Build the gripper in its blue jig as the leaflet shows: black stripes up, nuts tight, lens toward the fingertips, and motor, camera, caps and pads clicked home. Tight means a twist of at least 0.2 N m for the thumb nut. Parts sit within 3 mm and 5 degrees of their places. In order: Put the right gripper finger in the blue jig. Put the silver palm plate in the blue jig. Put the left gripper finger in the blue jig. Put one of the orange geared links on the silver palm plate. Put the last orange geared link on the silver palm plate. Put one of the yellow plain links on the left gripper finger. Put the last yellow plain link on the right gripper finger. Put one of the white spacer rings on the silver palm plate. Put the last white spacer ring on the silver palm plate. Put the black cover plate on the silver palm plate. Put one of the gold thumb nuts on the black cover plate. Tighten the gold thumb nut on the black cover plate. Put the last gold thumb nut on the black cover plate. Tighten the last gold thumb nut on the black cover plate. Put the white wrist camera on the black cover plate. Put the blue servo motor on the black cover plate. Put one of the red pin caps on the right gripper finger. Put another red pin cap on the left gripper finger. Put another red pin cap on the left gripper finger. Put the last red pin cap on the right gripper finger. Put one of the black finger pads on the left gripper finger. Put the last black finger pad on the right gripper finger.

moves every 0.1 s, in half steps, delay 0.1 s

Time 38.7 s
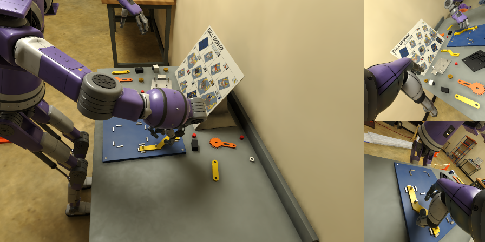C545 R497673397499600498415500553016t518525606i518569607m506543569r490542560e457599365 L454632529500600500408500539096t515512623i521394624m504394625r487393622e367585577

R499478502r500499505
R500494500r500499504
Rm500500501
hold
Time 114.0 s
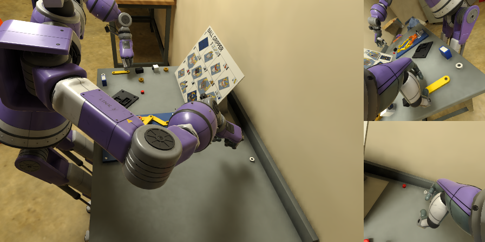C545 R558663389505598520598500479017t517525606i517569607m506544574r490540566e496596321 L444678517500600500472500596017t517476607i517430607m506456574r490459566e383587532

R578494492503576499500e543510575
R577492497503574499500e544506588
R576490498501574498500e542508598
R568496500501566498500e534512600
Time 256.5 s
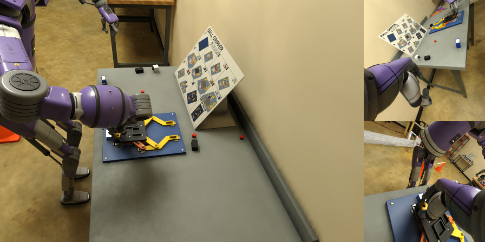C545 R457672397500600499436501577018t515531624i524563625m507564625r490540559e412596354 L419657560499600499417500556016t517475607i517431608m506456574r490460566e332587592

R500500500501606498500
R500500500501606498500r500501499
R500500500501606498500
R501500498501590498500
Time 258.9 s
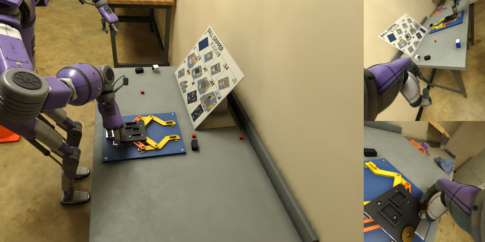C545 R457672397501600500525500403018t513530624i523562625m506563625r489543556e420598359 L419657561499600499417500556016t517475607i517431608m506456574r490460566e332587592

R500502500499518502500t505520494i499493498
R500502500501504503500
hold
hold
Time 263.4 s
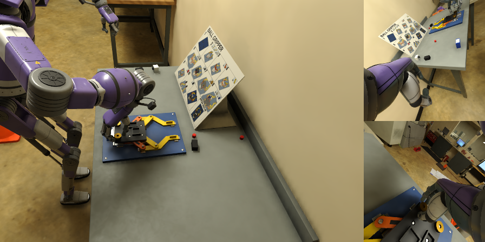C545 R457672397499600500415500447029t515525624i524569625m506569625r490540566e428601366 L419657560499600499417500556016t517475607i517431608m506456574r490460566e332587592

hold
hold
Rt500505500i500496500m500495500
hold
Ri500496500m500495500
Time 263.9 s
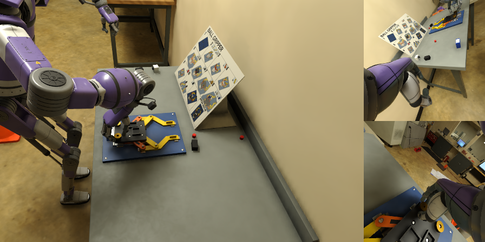C545 R457672397500600500415500447025t515527624i524567625m506567625r490540566e428601366 L419657560499600499417500556016t517475607i517431608m506456574r490460566e332587592

Rt500504500i500496500m500499500
Rt501504499i500499500m500497499
Rt501511497i499496499m500494498r500501498
Rt502518494i498492497m499490496r500500497
Rt502518494r500500497
R500500500501508498500t502519494i499490497m499489496r500500497
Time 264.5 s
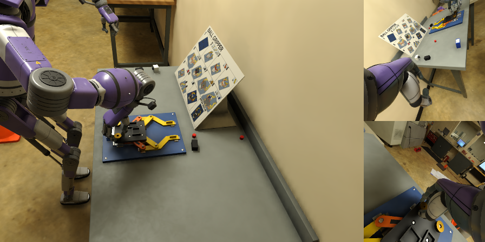C545 R457672397500600500415500447019t515531624i523564625m506565625r490540563e428601366 L419657561499600499417500555016t517475607i517431608m506456574r490460566e332587592

R498500499501524498500r500500497
R498500499500546500500e496494495
R500502500500568500500r500501497
R500502500500584500500
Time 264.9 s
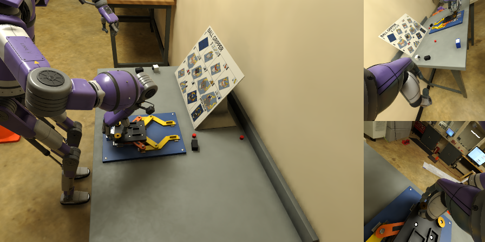C545 R457672397500600500404500471018t515531624i524564625m505563625r490540560e427601366 L419657561499600499417500555016t517475607i517431608m506456574r490460566e332587592

R498502499500596500500
R498502499500606500500i498492498r500501498
R498502499502608501500
R500502500503606499500
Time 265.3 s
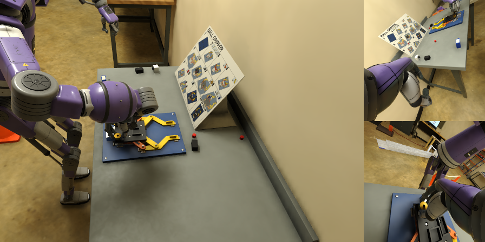C545 R457672397500600500415500553018t515531624i524564625m505563625r490542557e419599359 L419657560499600499417500556016t517475607i517431608m506456574r490460566e332587592

R500502500501604498500m501492497r500501499
R499500502501606498500
R499500502501606498500
R500502500500606500500
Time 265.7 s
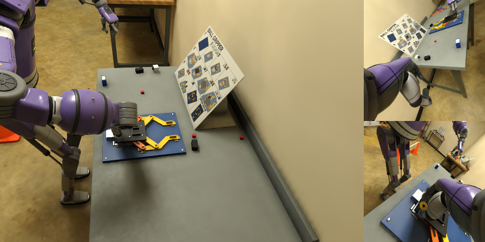C545 R457672397500600499481501598018t515530624i524564625m506563625r490543556e404592350 L419657560499600499417500556016t517475607i517431608m506456574r490460566e332587592

R500502500501604498500
R499502502501592498500
R499502502501568498500e462476489
R500502500501554498500
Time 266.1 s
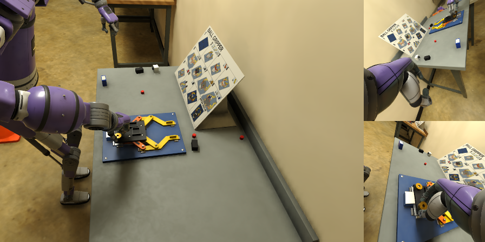C545 R457672396500600499542501591018t514531624i524564625m506563625r490543556e395585347 L419657561499600499417500556016t517475607i517431608m506456574r490460566e332587592

R500502500500550500500
R500502500500548500500
R500502500500544500500t502517494m499493497
R499502502500542500500t502519494i498490497m499492497e489502498
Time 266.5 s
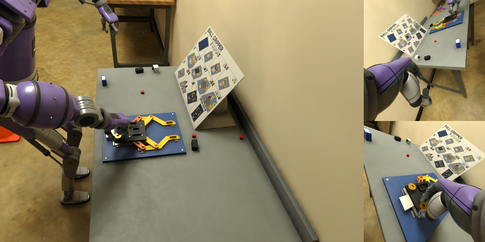C545 R457672396500600500573500569018t514531624i524564625m506563625r490543556e391582346 L419657561499600499417500555016t517475607i517431608m506456574r490460566e331588591

R499502502500542500500
R502502501500542500500
R502502501500544500500t504519494
R502502501500558500500
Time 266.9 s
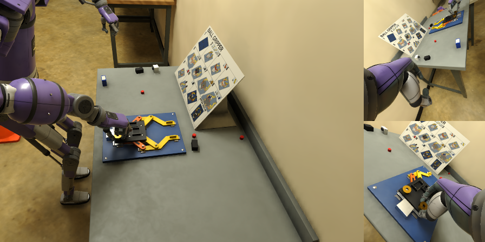C545 R457672397500600500590500543018t513531624i524564625m506563625r490543556e388582346 L419657560499600499417500556016t517475607i517431608m506456574r490460566e332587592

R502502501500574500500
R502502501500586500500
R504502501500596500500
R504502501498606499500
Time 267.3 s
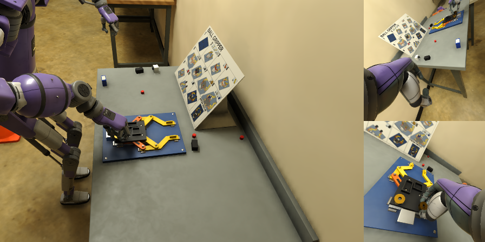C545 R457672397500600501599500487018t513531624i524564625m506562625r490543556e392586346 L419657560499600499417500556016t517475607i517431608m506456574r490460566e332587591

R503502499497608501500
R503502499499606502500e595542542
R503502499499608502500
R503502499496600502500t506520493m500493497
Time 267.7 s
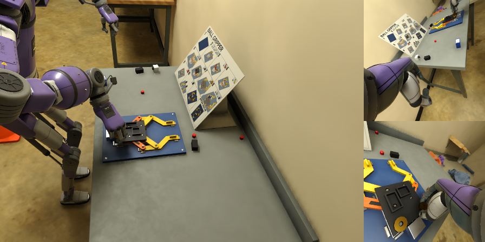C545 R457672397501600502559501419017t512530624i524563625m505562625r490543556e409595353 L419657561499600499417500556016t517475607i517431608m506456574r490460566e332588592

R503502499496578502500e556520538
R502502497499550502500
R502502497499524502500
hold
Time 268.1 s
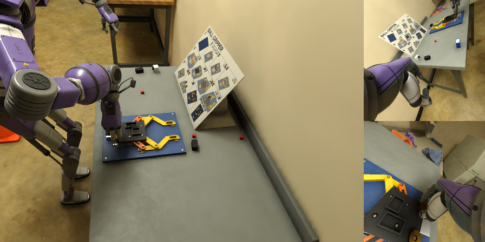C545 R457673397501600501512500401017t513530624i524563625m505562625r490543556e421599360 L419657561499600499417500555016t517475607i517431608m506456574r490460566e332588592

Rt507520494m501494498
hold
Rt504512497i499495499m500496499
Rt500502500i500499500m499499500
Rt499500500i500501500m499501500
R503502499t500499500i500502500m500502500
R503500499499498502500t501499500i500502500m500502500
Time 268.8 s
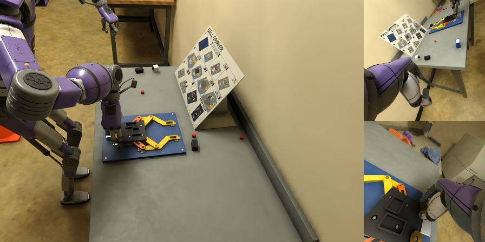C545 R457673397501600500512500401021t512528624i524564625m505563625r490543556e421600360 L419657561499600499417500556016t517475607i517431608m506456574r490460566e332588591

R501498498499492502500t501498500i500503500m500502500
R501498498500478500500t501498500m500503500
R500498500500456500500t501498499
R497500501500432500500
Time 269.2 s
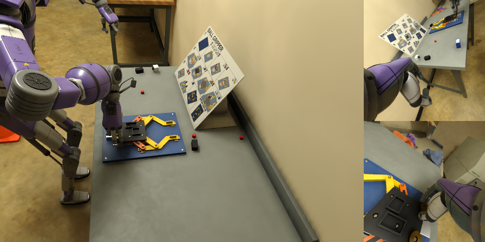C545 R457672397501600500520500402026t512526624i524567625m505566625r490543556e420599360 L419657561499600499417500556016t517475607i517431608m506456574r490460566e332588591

R498500499500408500500i500501500r500499503
R498500499500392500500t501500500m501501500r500498506
R497498501500386500500i500501500r500497507
R497498501500384500500t502500501r500499505
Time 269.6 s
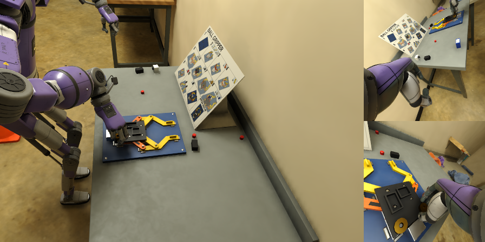C545 R457673397500600500582500443028t513525624i524568625m506568625r490541560e402591349 L419657560499600499417500555016t517475607i517431608m506456574r490460566e332588591

R499500502502388501500m500501500r500500504
R500500500502398501500r500500503
R499498497503422499500
R502498497504444498500
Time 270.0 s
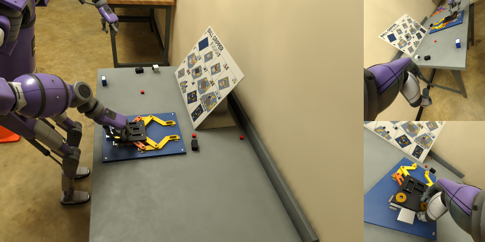C545 R457673397499600499599501512029t515525624i524568625m506569625r490541565e391585346 L419657561499600499417500555016t517475607i517431608m506456574r490460566e332588591

R501500498501452498500
R501500498500452500500
R501500498500454500500e504496501
R501500498500458500500
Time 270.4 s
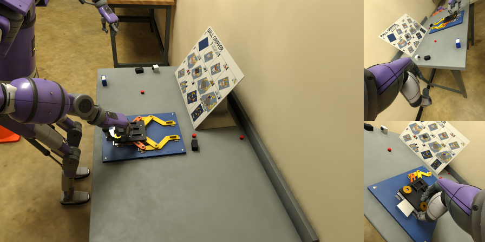C545 R457672397500600499584501554029t515525624i524568625m506569625r490540566e389582346 L419657561499600499417500556016t517475607i517431608m506456574r490460566e332587591

R502500501500458500500
R499500502500458500500
R500500500500458500500
R500500500502454501500
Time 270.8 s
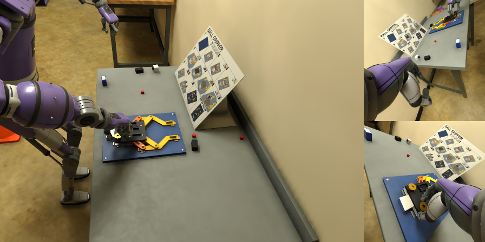C545 R457672396500600499563501577029t515525624i524568625m506569625r490540566e391583346 L419657561499600499417500556016t517475607i517431608m506456574r490460566e332587592

R499500502502438501500
R499500502500416500500
R502498501500402500500
R503498499500390500500
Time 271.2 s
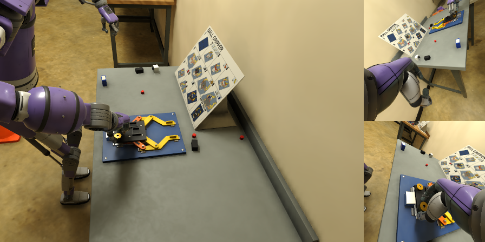C545 R457672397500600500525500597029t515525624i524568625m506569625r490540566e396587347 L419657560499600499417500556016t517475607i517431608m506456574r490460566e332587592

R503500499500386500500
R500500500499384502500
R500500500497384501500e575532543
R501502498496386499500
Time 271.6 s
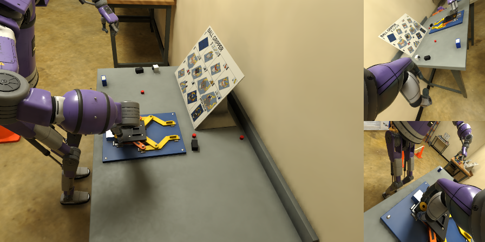C545 R457672397500600501444499583029t515525624i524568625m506569625r490540566e412597354 L419657560499600499417500556016t517475607i517431608m506456574r490460566e332587592

R501502498496384499500
R500502500497384501500
R500500500497390501500e539504531
R501500498497400498500
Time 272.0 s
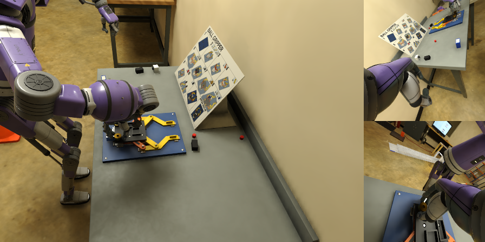C545 R457672397500600501401500510029t515525624i524568625m506569625r490540566e424601363 L419657561499600499417500556016t517475607i517431608m506456574r490460566e332587592

R501502498497418498500
R501504498497444501500
R501502498498468499500
R500500500498488499500
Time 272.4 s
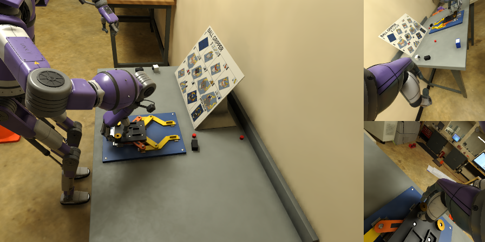C545 R457672397500600500413500451029t515525624i524568625m506569625r490540566e427601366 L419657561499600499417500556016t517475607i517431608m506456574r490460566e332587592

hold
hold
hold
Rt500505500i500496500m500495500
hold
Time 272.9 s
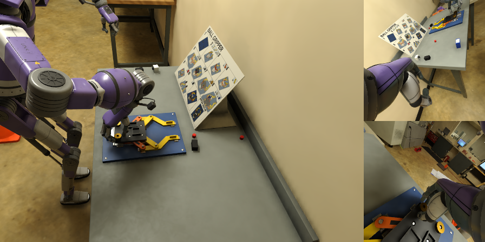C545 R457672397500600500415500447029t515525624i524568625m506569625r490540566e428601366 L419657560499600499417500556016t517475607i517431608m506456574r490460566e332587592

Rt500505500i500495500m500495500
Rt500500499i500495500m500495500
Ri500495500m500499500
Rt500502499i500499500m500499499
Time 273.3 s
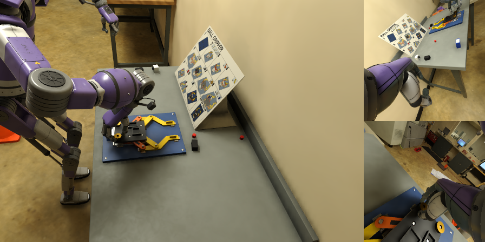C545 R457672397500600500415500447021t515527624i524562626m506564626r490540566e428601366 L419657560499600499417500556016t517475607i517431608m506456574r490460566e332587592

Rt501511498i499498499m500496498r500500499
Rt501518496i499495498m500493497r500500497
R500502500500508500500t501515496
R500502500500524500500i499493498m500493497r500500497
R500502500500546500500r500500497
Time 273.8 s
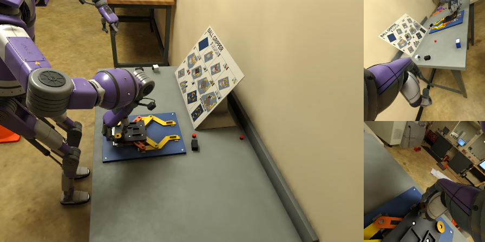C545 R457672397500600500413500451018t515530624i524563625m506564625r490540563e428601366 L419657561499600499417500555016t517475607i517431608m506456574r490460566e332587592

R498502499500566500500
R498502499503586499500t502514496m500492497r500500497
R498502499503598499500t502516495i499493497r500501497e474490475
R500502500500606500500t502518494i498492497m499491496
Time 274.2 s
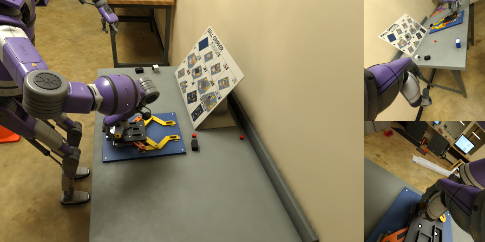C545 R457673397500600500400500504018t515530624i524562625m507563625r490540560e424601363 L419657561499600499417500556016t517475607i517431608m506456574r490460566e332587592

R500502500500608500500t503519494i498492497m499490496r500501498
R500500500500606500500r500501498
R502500501501608498500i499491497
R502502501501608498500
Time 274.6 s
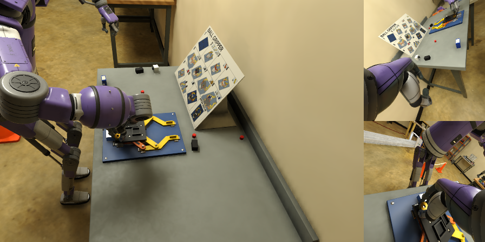C545 R457673396500600499427501569018t515530624i524562625m506563625r490542557e416598357 L419657560499600499417500556016t517475607i517431608m506456574r490460566e332588591

R502502501503606499500t501519494m500491497r500501499
R503502499501606498500
R501502498501606498500
R500502500501592498500
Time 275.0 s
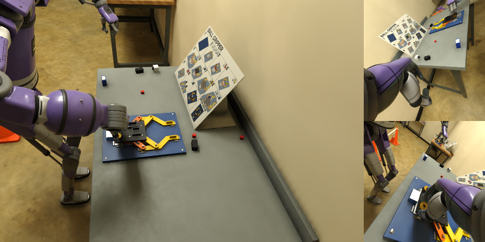C545 R457673397499600499501501600017t516530624i525562625m506563625r490543556e401590349 L419657560499600499417500556016t517475607i517431608m506456574r490460566e332588591

R501502498501570498500
R503502499501552498500
R503502499500548500500e483490496
R501502498500546500500
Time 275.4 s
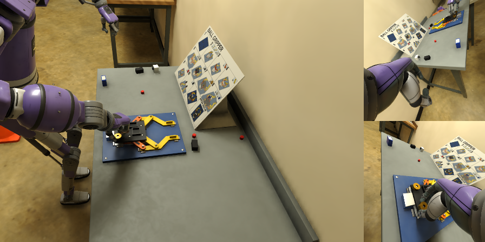C545 R457673397500600500555500584017t515530624i525562625m506563625r490543556e393583346 L419657561499600499417500555016t517475607i517431608m506456574r490460566e332588592

R501504498500544500500
R500504500500542500500
R500502500500542500500
R501502498500540500500
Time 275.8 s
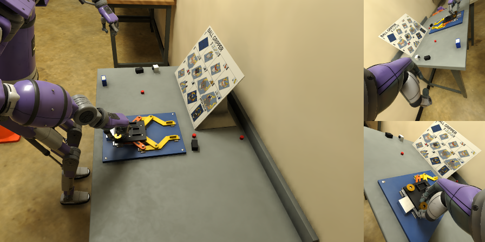C545 R457673397500600500580500560017t515530624i525562625m506563625r490543556e390581346 L419657561499600499417500555016t517475607i517431608m506456574r490460566e332587592

R501502498498542499500
R501504498497556501500
R503504499499570502500
R503502499500580500500
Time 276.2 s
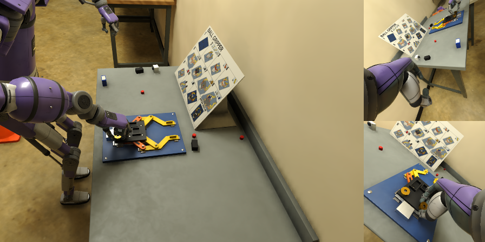C545 R457673397500600500597500523017t515530624i525562625m506563625r490543556e390584346 L419657561499600499417500556016t517475607i517431608m506456574r490460566e332587592

R504502498500594500500t504519494
R504502498500606500500
R502502497497608501500
R501502498497608501500e592546538
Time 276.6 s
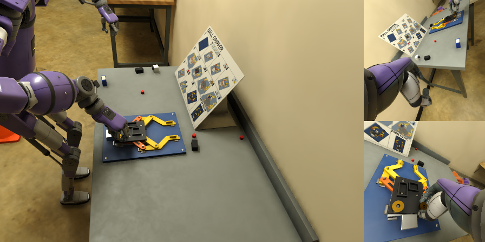C545 R457673397500600502588500453017t516530624i524562625m506562625r490543556e403592350 L419657561499600499417500556016t517475607i517431608m506456574r490460566e332587592

R501502498499610502500
R502502497498602503500e580530546
R501502498496580502500
R501500498496556502500
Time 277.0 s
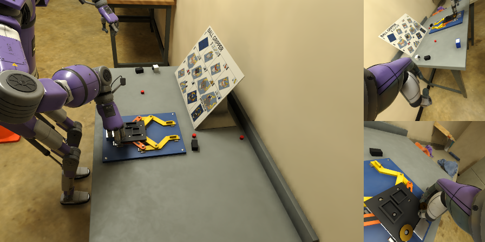C545 R457673397501600501530501405017t515530624i524561624m506562625r490543556e419599359 L419657561499600499417500555016t517475607i517431608m506456574r490460566e332588591

R501502498499528502500
hold
hold
Rt502514496i498494498m500495498
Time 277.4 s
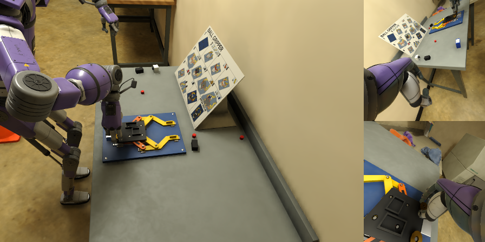C545 R457673397501600500512500401017t515530624i524561624m506562625r490543556e421600360 L419657561499600499417500555016t517475607i517431608m506456574r490460566e332588591

R501504498t501504499i499498499m500498499
R501502498t500499500i500501500m500501500
Rt500499500i501502500m500501500
R500500500501494503500t501499500i501502500m500502500
R500498500499486502500t501499500i500503500m500503500
R500498500499464502500t501497500i500503500m500504500
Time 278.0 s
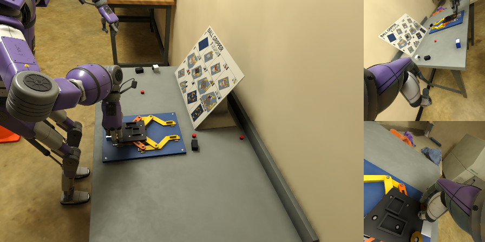C545 R457673397501600500514500401022t515527624i525563624m506564625r490543556e421600360 L419657561499600499417500556016t517475607i517431608m506456574r490460566e332588591

R499498502500438500500m500503500
R498498499500414500500t500499500m500502500r500500501
R498500499500396500500i500502501r500499505
R498500499500388500500i499502501m500501500
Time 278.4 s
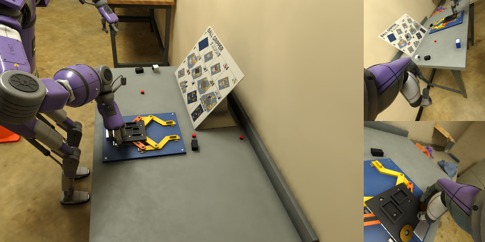C545 R457672397500600500563500423028t515524624i525566624m506568625r490543556e409595352 L419657561499600499417500556016t517475607i517431608m506456574r490460566e332588591

R497500501500386500500r500499505
R499500502502386501500r500499505
R498500499503392499500i500501500r500499505
R501498498503414499500
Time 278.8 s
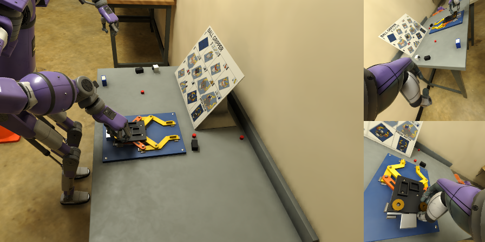C545 R457673397499600499600501497029t515525624i524568625m506569625r490541563e391585346 L419657560499600499417500555016t517475607i517431608m506456574r490460566e332588591

R501498498503438499500r500499502
R501500498503452499500
R501500498501456498500
R501500498500454500500
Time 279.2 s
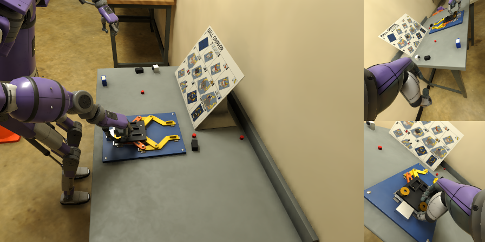C545 R457673397499600500590501543029t515525624i524569625m506569625r490540566e389582346 L419657561499600499417500555016t517475607i517431608m506456574r490460566e332588591

R501500498500454500500e504500501
R500500500500458500500
R500500500500460500500
R500500500500458500500
